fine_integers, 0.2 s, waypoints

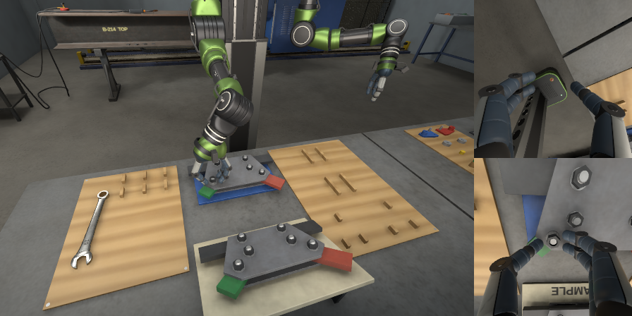R 567 -290 56, -1 3 -100, -11 99 3, 29, tips 0 -24 146, 12 22 146, -12 22 147. L 349 452 164, -1 0 -100, 83 -56 0, 55, tips 0 37 146, 12 -35 146, -12 -36 146. Base. Camera 1049 -374 537, -73 24 -63, 29 96 4
56743,-28970,5577,1753,-31327,-502,2908,0,-2384,14553,1151,2245,14635,-1151,2222,14692,34899,45206,16407,-27773,-14646,94,5504,0,3657,14565,1152,-3497,14619,-1151,-3618,14643,0,0,0

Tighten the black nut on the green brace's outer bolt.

56773,-28969,5468,1747,-31334,-501,2922,0,-2448,14539,1151,2330,14630,-1152,2269,14686,34915,45211,16406,-27773,-14645,92,5548,0,3652,14570,1151,-3527,14623,-1151,-3626,14638,-3,3,0
